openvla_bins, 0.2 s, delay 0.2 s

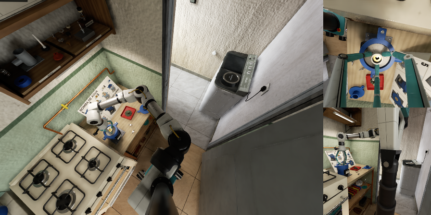R -448 200 1065, 0 45 89, -64 -69 35, 37, tips 0 -25 199, 20 12 198, -22 13 199. Base. Camera 1985, 0 -46 -89

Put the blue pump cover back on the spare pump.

136 114 120 128 128 129 79 128 128 128 128 128 128 128 128 128 128 128 128
